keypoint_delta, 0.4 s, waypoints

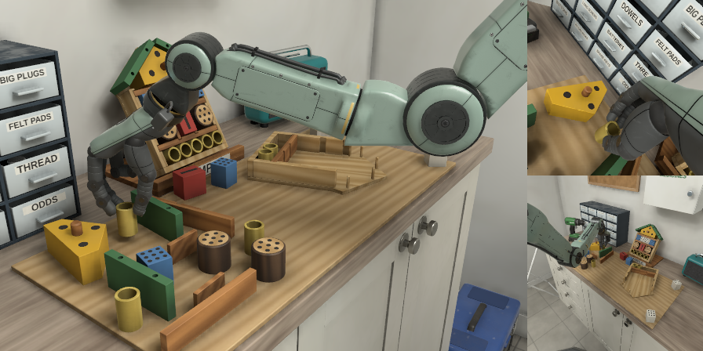R -219 394 789, 0 100 0, -97 0 26, 23, tips 20 34 149, 31 76 150, 8 76 150, -13 48 79. Base. Camera 469, 0 40 92, 100 0 0

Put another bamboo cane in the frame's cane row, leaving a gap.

R518437525485500504517500495t502523493i498488497m499490496r500500494
